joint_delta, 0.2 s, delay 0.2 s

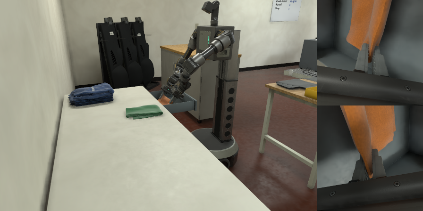R joints 22 23 -69 92 11 -65 -33, 503 -126 721, 59 1 -81, 81 6 58, 9. L joints 65 16 -127 100 -21 -63 60, 470 88 744, 58 -13 -80, -81 -6 -58, 9. Torso joints 805. Base. Camera 1031 1863 1446, -23 -90 -36, -97 25 -2

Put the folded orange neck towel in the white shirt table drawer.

R492501486489514515503495 L489492475493540495489496 B500500500
